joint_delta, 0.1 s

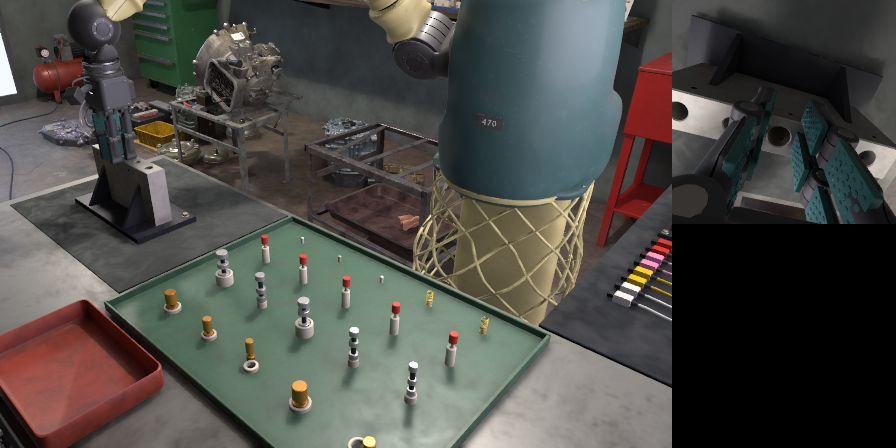R joints 148 24 -16 94 -16 -49 -6, 714 -567 141, 0 -2 -100, -16 -99 2, 25. Torso joints 582. Camera 1323 344 522, -74 -48 -48, -55 84 0

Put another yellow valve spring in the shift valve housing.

R500500500500500500500505
